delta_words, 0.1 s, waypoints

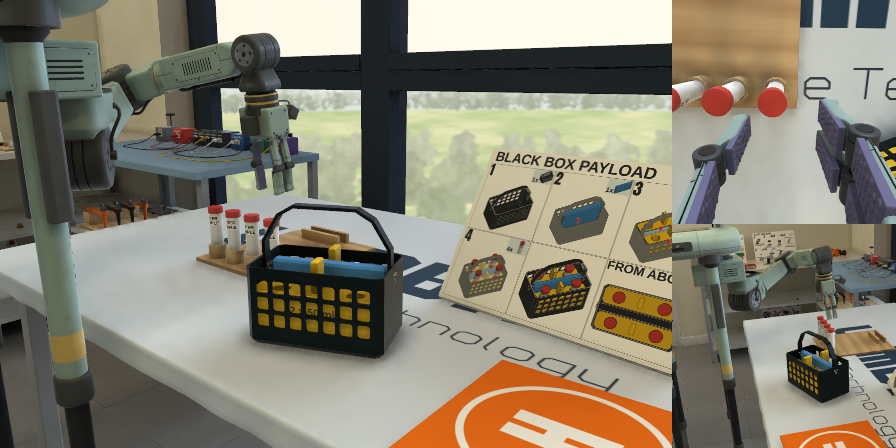R -128 212 1196, 7 99 7, 74 -1 -67, 52. Base. Camera 414, 0 24 97, 100 1 0

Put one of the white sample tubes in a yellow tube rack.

R left 7 down 17 away 13 tipaway 1 B500499500
